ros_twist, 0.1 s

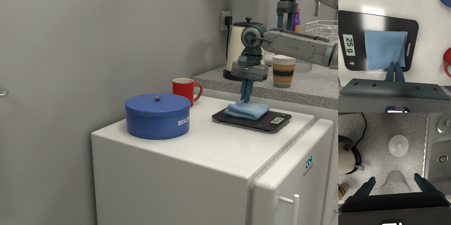R 755 -240 236, 0 0 -100, 0 -100 0, 110. L 678 318 61, 9 0 -100, 100 0 9, 3. Camera 160 1497 425, 55 -78 -31, -82 -58 -1

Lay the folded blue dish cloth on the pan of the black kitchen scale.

right_twist: {linear: {x: 0.000, y: 0.000, z: 0.000}, angular: {x: 0.00, y: 0.00, z: 0.00}}
right_gripper: {position: 0.110}
left_twist: {linear: {x: 0.006, y: 0.003, z: 0.004}, angular: {x: 0.00, y: 0.00, z: 0.00}}
left_gripper: {position: 0.001}
